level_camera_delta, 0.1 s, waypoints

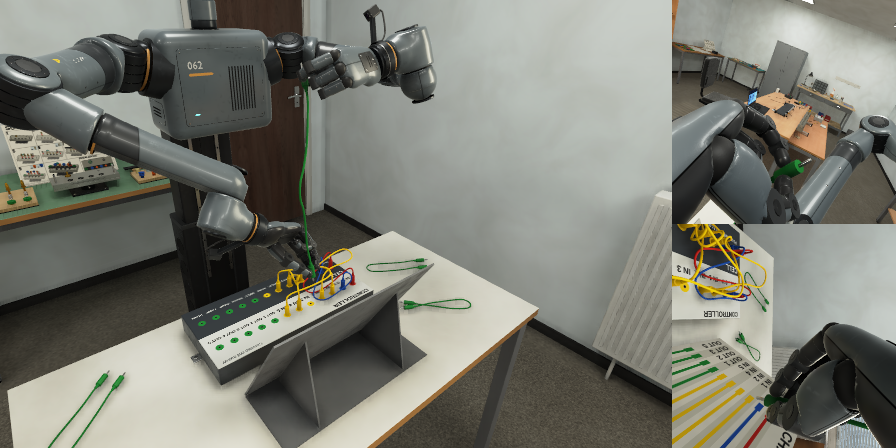R -49 483 718, 68 69 -25, 36 -1 93, 5, tips 17 34 124, 24 56 125, 6 56 125, -13 40 59. L -57 111 736, -88 46 9, 19 18 97, 0, tips 18 -33 107, 25 -56 109, 6 -44 66, -13 -42 58. Base. Camera 763, 1 46 89, 100 -2 0

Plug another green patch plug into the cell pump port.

R484481502500500500495t501510497i500496499m500493497r500501498 L551534517484500483500t501496498i500504498m500500501r500501501 B500500499
